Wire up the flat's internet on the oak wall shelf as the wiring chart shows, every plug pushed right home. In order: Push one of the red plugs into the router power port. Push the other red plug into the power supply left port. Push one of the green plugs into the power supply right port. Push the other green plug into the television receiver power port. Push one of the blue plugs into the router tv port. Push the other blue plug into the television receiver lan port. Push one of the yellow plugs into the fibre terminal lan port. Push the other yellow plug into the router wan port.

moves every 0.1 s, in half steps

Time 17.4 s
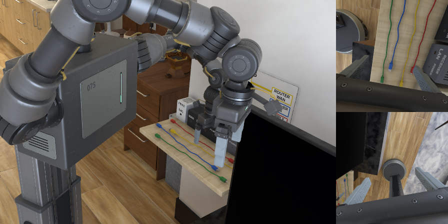C527 R537616433500600500454500411110e468529427 L553715609495600507582500558110e523611641

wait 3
L500500498
hold
hold
L500498498
hold
hold
L498500500
hold
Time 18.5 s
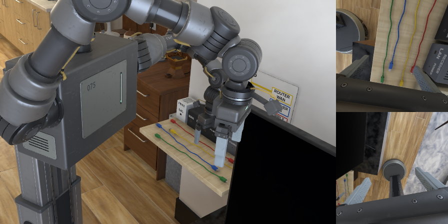C527 R537616433500600500454500411110e468529427 L553715609495600507582500558110e523611641

L496502502
L496504504
L492506506502500502500
L489508509502498502500
L487508511502498502500
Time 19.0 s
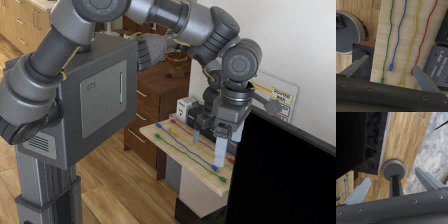C527 R537616433500600500454500411110e468529427 L551716610494600508581500558110e523611641

L485510513502498504500
L481512515
L479514519502498504500
L479514523502498504500e492496504
L478512525504498504500
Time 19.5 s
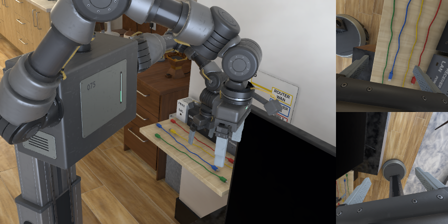C527 R537616433500600500454500411110e468529427 L546719615490599509580502560110e521611642

L476512527504498504500e494494504
Re498506502 L472512528504498504500
L474512533504498504500e492494506
Re498506502 L474510535506498504500
L474508536506498504500e504478500
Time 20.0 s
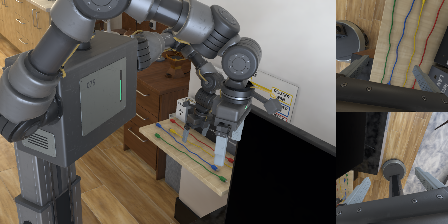C527 R537616433500600500454500411110e469528427 L541722622487598512579503561110e518611644

Re496510502 L472510538506498504500
L474506540506498504500e506472498
Re496510504 L476506541508500502500
L476504541508500502500e510474497
Re496510504 L475506543508500504500
